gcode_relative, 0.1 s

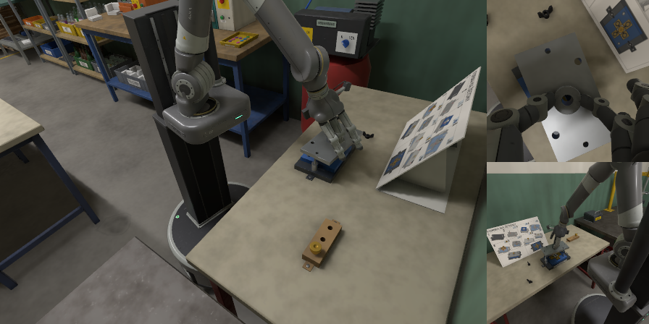R 462 251 132, 15 31 -94, 94 -34 3, 33, tips 0 -30 175, 30 97 175, 0 26 177, -30 95 176. Base. Camera 907 -425 725, -62 43 -66, 64 76 -10

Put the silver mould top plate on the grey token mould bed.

G91 G1 X-6.6 Y2.3 Z-1.5 A-0.2 B-0.1 C2.1 S18.1
